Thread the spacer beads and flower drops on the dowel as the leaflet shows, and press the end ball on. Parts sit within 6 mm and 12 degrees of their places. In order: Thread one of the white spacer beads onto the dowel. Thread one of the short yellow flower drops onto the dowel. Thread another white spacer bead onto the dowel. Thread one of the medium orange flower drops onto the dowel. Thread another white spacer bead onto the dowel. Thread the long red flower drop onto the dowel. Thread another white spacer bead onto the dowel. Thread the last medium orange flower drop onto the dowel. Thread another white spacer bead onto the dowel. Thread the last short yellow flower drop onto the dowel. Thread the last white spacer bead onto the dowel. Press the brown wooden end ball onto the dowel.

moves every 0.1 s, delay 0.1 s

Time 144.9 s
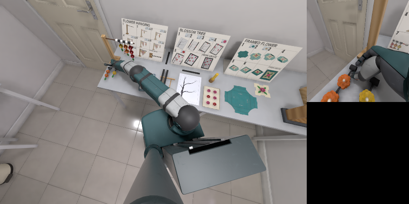C569 R396701421437578498499502600016t515525624i516568625m506543574e482616337

R499500499t500505500i500496500
hold
R499501499t500505500i500496500
Rt500505500i500496500
Rt500504500i500496500
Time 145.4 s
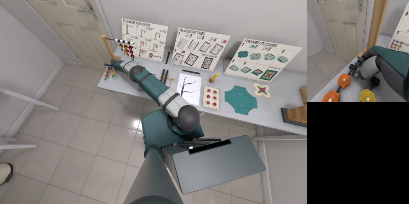C569 R396701421437578498498502600009t516530625i516565625m506543574e481616337

Rt500505500i500496500
Rt500501499i500499499
Rt500505498i501495498m500500499
Rt500509497i501492497m500500497
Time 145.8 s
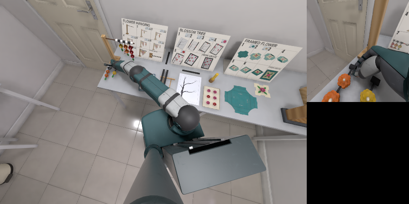C569 R396701421437578498498502600006t516532625i516563625m506543574e481616337

Rt500507498i501494498
R500499500t500503499i500497499m500500497
R500495500m500500497
R501488500m500500497
